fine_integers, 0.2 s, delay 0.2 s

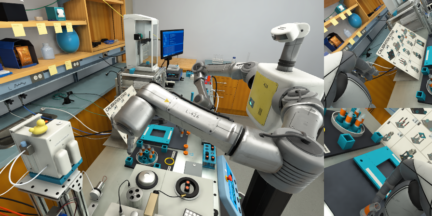R 482 -152 64, 0 0 -100, 98 18 0, 5, tips 16 34 134, 17 63 135, 7 47 79, -11 44 70. L 726 335 351, 13 -23 -96, -50 83 -26, 104, tips 9 10 133, 25 -112 135, 6 -113 135, -11 -113 131. Base. Camera 577 830 731, 4 -89 -46, -100 -6 3
48160,-15192,6363,20135,24096,-48,480,1585,3397,13383,1735,6287,13517,665,4706,7906,-1077,4355,7029,72553,33502,35121,-8118,29397,-3953,10370,876,1000,13306,2486,-11241,13486,646,-11266,13529,-1137,-11324,13130,0,0,0

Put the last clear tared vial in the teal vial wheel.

48775,-14513,8678,20134,24097,-49,0,1691,4531,13076,1854,5272,13212,668,4708,7351,-1076,4357,6505,72568,33492,35116,-8117,29397,-3948,10370,877,990,13309,2492,-11246,13485,644,-11255,13531,-1140,-11325,13128,-1,-16,3
